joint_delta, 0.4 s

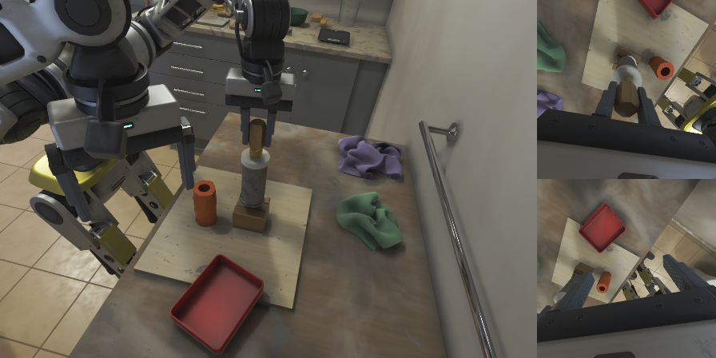R joints 141 60 -111 96 -63 110 78, 386 -329 297, 0 0 -100, -67 -74 0, 110. L joints 130 -11 -121 56 -36 86 158, 456 -80 241, 0 0 -100, -97 -24 0, 31. Torso joints 380. Base. Camera 594 -552 572, -17 73 -66, 95 29 8

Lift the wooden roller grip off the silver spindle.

L506496502480506519513491 B500500500
